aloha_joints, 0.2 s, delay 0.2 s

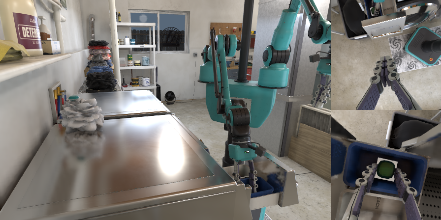R joints -27 81 138 6 73 -19, 683 186 894, 22 22 -95, 71 -71 -1, 43. L joints 31 20 135 15 86 -77, 467 367 1181, 18 -18 -97, -71 -71 0, 0. Torso joints 380. Camera 1401 271 1385, -83 -48 -28, -50 87 0
[0.545, 0.344, 2.352, 0.257, 1.506, -1.341, 0.00, -0.475, 1.416, 2.407, 0.104, 1.270, -0.324, 0.37, 0.380]

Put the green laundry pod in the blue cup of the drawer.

[0.545, 0.343, 2.352, 0.257, 1.506, -1.341, 0.00, -0.475, 1.426, 2.411, 0.103, 1.270, -0.324, 0.33, 0.380]
